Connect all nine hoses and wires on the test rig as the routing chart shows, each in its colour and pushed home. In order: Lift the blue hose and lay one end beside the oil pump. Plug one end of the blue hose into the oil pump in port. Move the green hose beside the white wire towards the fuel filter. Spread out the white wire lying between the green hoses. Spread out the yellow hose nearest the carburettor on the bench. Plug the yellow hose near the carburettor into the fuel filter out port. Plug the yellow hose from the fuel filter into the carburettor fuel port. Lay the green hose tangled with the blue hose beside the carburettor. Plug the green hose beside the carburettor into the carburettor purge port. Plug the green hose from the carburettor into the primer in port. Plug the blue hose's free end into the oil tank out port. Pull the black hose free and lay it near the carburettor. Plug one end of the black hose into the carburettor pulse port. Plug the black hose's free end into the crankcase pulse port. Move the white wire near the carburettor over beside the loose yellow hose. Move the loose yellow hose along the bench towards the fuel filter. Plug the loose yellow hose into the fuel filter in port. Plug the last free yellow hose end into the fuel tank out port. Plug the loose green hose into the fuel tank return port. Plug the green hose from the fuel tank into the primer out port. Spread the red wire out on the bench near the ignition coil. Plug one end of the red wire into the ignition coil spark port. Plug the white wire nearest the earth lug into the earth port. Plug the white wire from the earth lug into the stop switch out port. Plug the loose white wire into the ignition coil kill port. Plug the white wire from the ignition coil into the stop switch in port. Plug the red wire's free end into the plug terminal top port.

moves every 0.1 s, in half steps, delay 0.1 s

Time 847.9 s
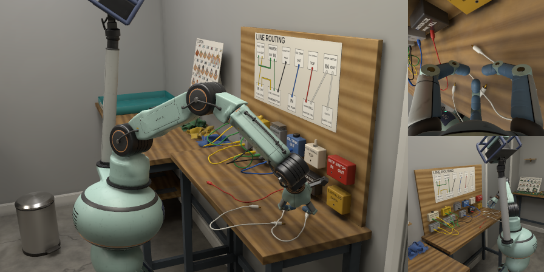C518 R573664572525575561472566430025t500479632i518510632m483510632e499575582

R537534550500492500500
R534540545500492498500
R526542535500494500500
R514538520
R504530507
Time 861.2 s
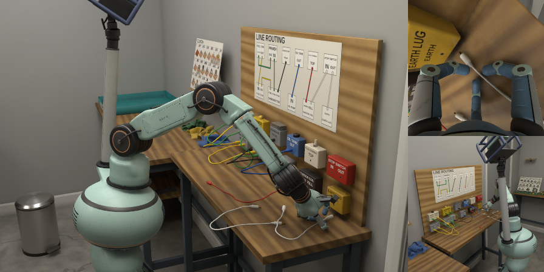C518 R594679575554576537437565457026t500479633i518510633m482511633e504576589

R525506516
R521508515m500501501
R514508510
Rt500505500i496498501m504498501
Rm504498500
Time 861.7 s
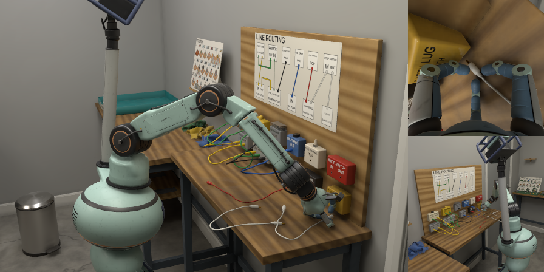C518 R599679578555576536437565458025t500479633i517510632m482510632e506578591

Rt500505500i496498500m505498500
Rt500504500i495498500m505498500
Rt500504500i495499500m505499500
Rt500504500i495499500m505499500
Rt500504500i495499500m505499500
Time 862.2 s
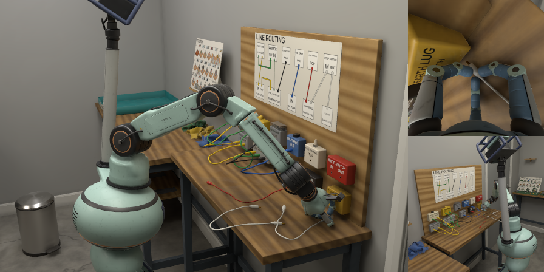C518 R599679579555575536437566458013t500485633i513506633m487506633e506578592

Rt500505500i495498500m505499500
Rt500505500i495498500m505498500
Rt500500499i499500499m501500499
Rt500503497i495498496m505498496
Ri494498495m505498495
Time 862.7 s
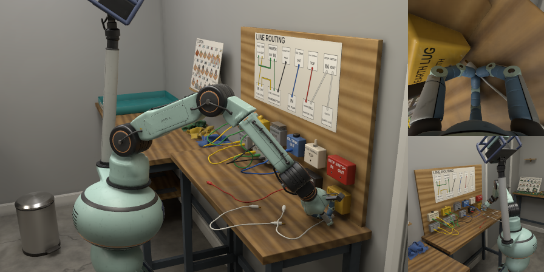C518 R599679579555575536437566459003t500490633i509504634m491504634e506578591

Rt500504498m505498497
hold
hold
Ri497498498
Rt500504501i502501501m503499502
hold
